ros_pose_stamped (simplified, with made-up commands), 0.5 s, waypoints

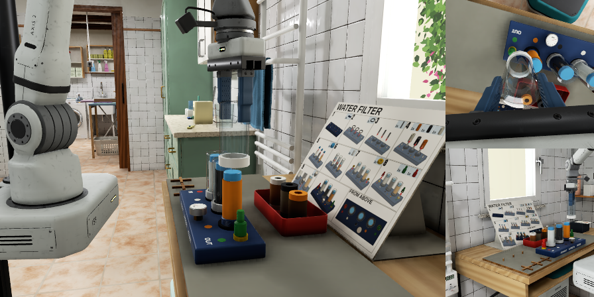R 467 -169 263, 0 0 -100, -47 88 0, 51. Base. Camera 421 -761 309, 4 98 -18, 100 -4 0
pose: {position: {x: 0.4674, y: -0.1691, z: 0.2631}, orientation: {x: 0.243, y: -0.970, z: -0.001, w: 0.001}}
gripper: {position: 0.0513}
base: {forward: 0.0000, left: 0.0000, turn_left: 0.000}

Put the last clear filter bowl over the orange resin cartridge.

pose: {position: {x: 0.4673, y: -0.1335, z: 0.2728}, orientation: {x: 0.428, y: -0.904, z: 0.001, w: 0.001}}
gripper: {position: 0.0406}
base: {forward: 0.0001, left: 0.0000, turn_left: 0.000}
